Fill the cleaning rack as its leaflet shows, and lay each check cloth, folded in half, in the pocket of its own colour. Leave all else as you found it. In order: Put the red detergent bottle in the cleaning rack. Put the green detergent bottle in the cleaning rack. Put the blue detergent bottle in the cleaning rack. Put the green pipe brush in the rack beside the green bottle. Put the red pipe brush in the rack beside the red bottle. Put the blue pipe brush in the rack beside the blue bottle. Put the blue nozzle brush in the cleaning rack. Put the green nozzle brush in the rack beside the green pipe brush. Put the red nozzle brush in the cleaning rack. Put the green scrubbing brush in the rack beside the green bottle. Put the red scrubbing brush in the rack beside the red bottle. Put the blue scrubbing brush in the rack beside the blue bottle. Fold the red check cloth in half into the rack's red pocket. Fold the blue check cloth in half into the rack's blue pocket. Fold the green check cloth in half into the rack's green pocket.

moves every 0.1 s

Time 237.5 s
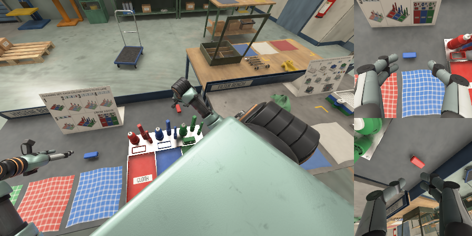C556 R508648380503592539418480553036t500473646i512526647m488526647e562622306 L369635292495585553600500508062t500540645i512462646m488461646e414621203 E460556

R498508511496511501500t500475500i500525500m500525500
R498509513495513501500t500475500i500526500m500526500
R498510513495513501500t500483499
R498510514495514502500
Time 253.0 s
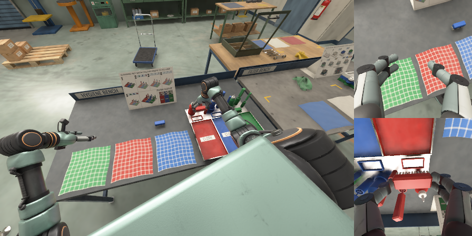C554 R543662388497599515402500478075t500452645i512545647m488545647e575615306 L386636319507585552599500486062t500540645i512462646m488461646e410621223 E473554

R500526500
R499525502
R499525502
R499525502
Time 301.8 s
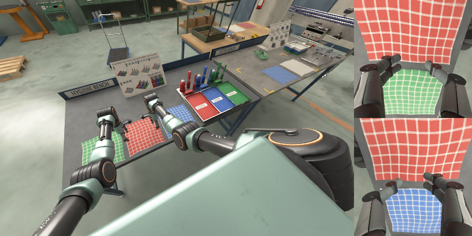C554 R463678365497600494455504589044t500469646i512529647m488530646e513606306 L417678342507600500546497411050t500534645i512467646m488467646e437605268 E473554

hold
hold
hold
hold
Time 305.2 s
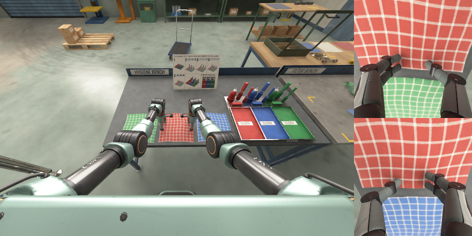C554 R527688369497600500500500600049t500466646i512533647m488533646e543604294 L475688369502600500499500400050t500534645i512467646m488467646e459603295 E500554

R500501498 L500501498
R500501498 L500502498
R501501498 L499501498
R501502498 L499501498
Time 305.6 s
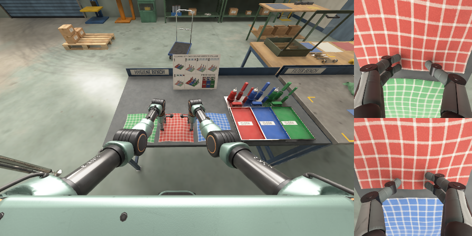C554 R526689369497600500500500600049t500466646i512533647m488532646e544603295 L475689369502600500499500400050t500534645i512467646m488468646e459602296 E500554

L499502498
Rm500501501 Lm500499501
Lm500498501
hold
Rm500502501
hold
Lt500499501m500497502
hold
Lm500496502
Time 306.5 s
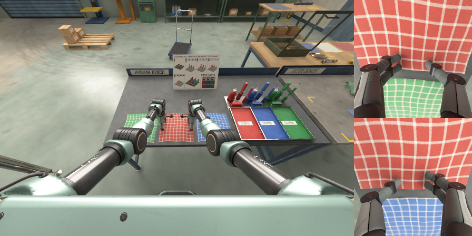C554 R526689370497600501500499600050t500466646i512533647m488532646e544602297 L475689370502600501499501400050t500535646i512467646m488468647e459601297 E500554

Rt500505500i500495500m500496501 Lt500494500i500505501m500504501
L499502497i500505500m500505500
Rt500505500i500495500m500495500 Lt500494499i500505500m500505500
Rt500505500i500495500m500495500 L499501496t500494500i500506500m500506500
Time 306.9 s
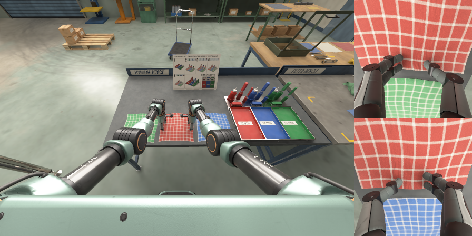C554 R526689370497600501500499600043t500469646i512528647m488530647e544602296 L475689370502600501499501400042t500530646i512472647m488470647e459601297 E500554

Rt500506500i500495500m500495500 Lt500494500
Ri500495500m500495500 L500502496t500495500i500505500
Rt500506500i500495500 L500502496t500494500i500505500m500501500
Rt500506500i500495500m500499500 Lt500494500i500505500
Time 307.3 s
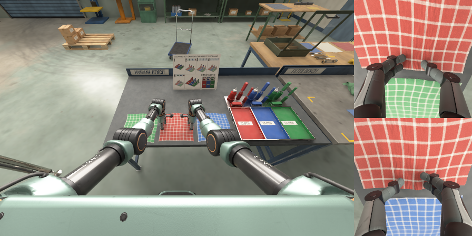C554 R527689370497600501500499600036t500473646i512522647m488530647e544602296 L475689370502600501499501400033t500525646i512478647m488471647e459601297 E500554

Rt500507500i500495500 Lt500494500i500505500
Rt500502499i500495500 Lt500493499i500505500
R500502498i500495500m500499500 Lt500498499i500505500m500502499
Ri500495500 Li500505500m500502499
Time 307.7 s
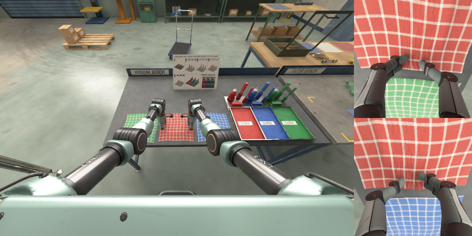C554 R527689370498600500500500600032t500475646i512516647m488531647e544602297 L475689370502600500499500400027t500521646i512484647m488470647e459601297 E500554

Ri500495500m500499500 L499501497i500505500m500501500
Ri500495500 Li500506500
R501501496i500495500 Li500506500
Ri500495500 L500502497i500507499
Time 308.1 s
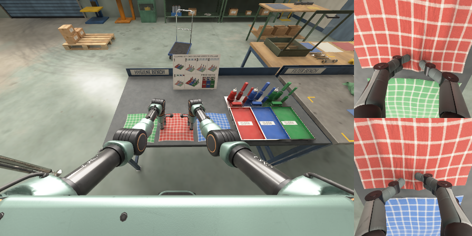C554 R526689369497600501500499600029t500474645i512511647m488531647e544602296 L475689370502600501499501400026t500522645i512487648m488471647e459602296 E500554

Ri500495500 L500502496t500499500i500503499m500501500
Ri500495500 Lt500495499i500505498m500503499
Ri500494500 Lt500492498i500507497m500505499
Ri500494500 Lt500492497m500506499
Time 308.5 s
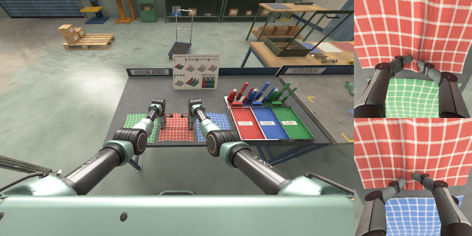C554 R527689369497600501500499600026t500475645i512505647m488531647e544603296 L475689370502600501500501400018t500517644i512493645m488472646e459602297 E500554

Ri500497500 Li500505498
Rt500504499i500498498m500496499 Lt500496499m500506499
Rt500508498i500495497m500494499 Lt500498500
Rt500508498i500495497m500493499
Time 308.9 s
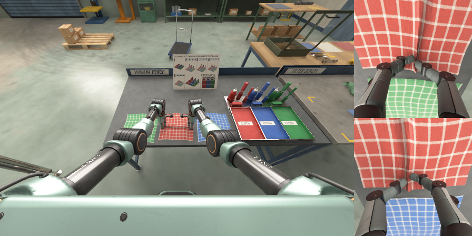C554 R527689369497600501500499600018t500480644i512501645m488529646e544603295 L475690370502600501499501400011t500512643i512496644m488474646e459602296 E500554

Lt500499500i500502500m500506499
Rt500504499i500497499
Rm500494500 Lt500499500
Ri500498500m500494499 Lm500505500
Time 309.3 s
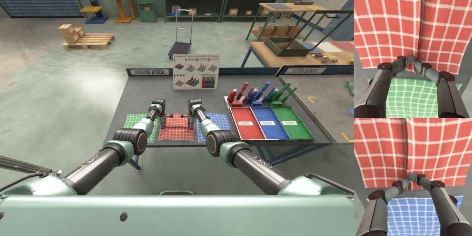C554 R527689369497600501500499600011t500484643i512498644m488526646e544603295 L475690370502600501499501400009t500512643i512497645m488476645e459602296 E500554

Rt500502500i500498500 Lt500498500i500502500m500505500
Rm500495499
Rt500502500i500498500
Rt500503500m500496500 Lt500498499i500503499m500506499
Ri500497499
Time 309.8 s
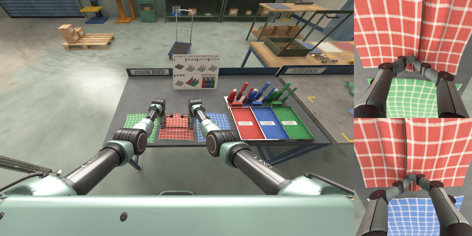C554 R527689369497600500500500600008t500485644i512497645m488523646e544603295 L475690370502600501499501400006t500511643i512498645m488477646e459602296 E500554

Rt500504499m500495500 Lt500497499i500504499m500506499
Rt500511496i500492496m500490498 Lt500491496i500508496m500510497
Rt500517492i500487493m500486495 Lt500485493i500513494m500514496
Rt500517492m500487496 Lt500485493m500513497
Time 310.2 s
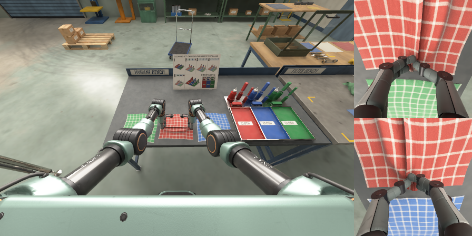C554 R526689369497600500500500600000t500489643i512497645m488512643e544603295 L475690369502600500499500400000t500507642i512498645m488488643e459602296 E500554

L499500497i500514494m500508498
R501501497t500514493 Lt500486493i500515493
Lm500505498
R501501498t500513494m500498499
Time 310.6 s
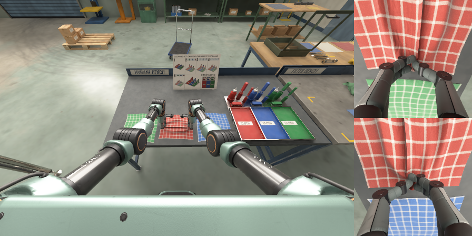C554 R526689369497600500500500600000t500492642i512498645m488508642e544603296 L476690369503600500499500400000t500507642i512498645m488490643e459601297 E500554

Li500516493
Rm500497499 Lt500486493
Rt500509496
Lt500485492m500505498
R502500497t500509496 Li500516492
